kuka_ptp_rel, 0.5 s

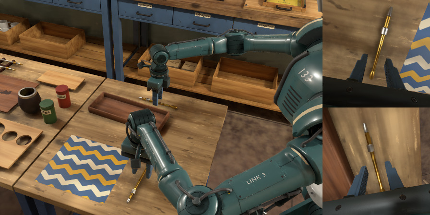R joints 68 25 -73 62 69 -87 38, 575 -189 23, 0 0 -100, -5 -100 0, 36. L joints 63 38 -71 90 69 -91 136, 493 194 40, 0 0 -100, 100 -3 0, 36. Torso joints 384. Base. Camera 260 784 816, 23 -74 -63, -95 -32 4

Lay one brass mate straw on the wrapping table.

R: PTP_REL {A1 0.01, A2 -0.02, A3 0.00, A4 0.04, A5 -0.01, A6 -0.03, A7 0.05}
L: PTP_REL {A1 -0.85, A2 0.89, A3 0.04, A4 -1.14, A5 -0.35, A6 1.26, A7 -1.87}
